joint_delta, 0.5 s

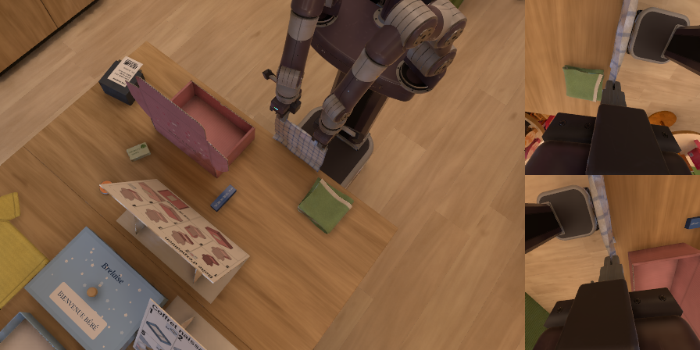R joints -20 31 9 119 0 21 -70, 381 -71 187, 1 0 -100, 100 0 1, 2. L joints -18 20 27 110 -1 23 -71, 381 87 188, 1 0 -100, -100 0 -1, 2. Torso joints 809. Base. Camera 968 264 1355, -31 -20 -93, -63 78 4

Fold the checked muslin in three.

R477510554545504395519499 L482505556543511401508498 B500500500
